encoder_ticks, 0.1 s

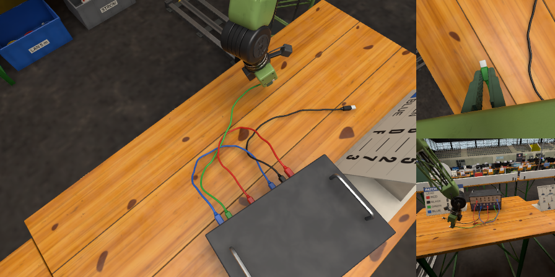R joints 0 58 98 25 45 -156, 827 67 53, -30 30 -91, 71 71 0, 13. Torso joints 830. Base. Camera 1358 95 726, -38 -18 -91, -35 94 -4
2051,2711,3162,2328,2559,273,13,830,0,0,2048

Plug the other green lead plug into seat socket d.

2054,2710,3149,2336,2568,295,6,830,0,0,2048
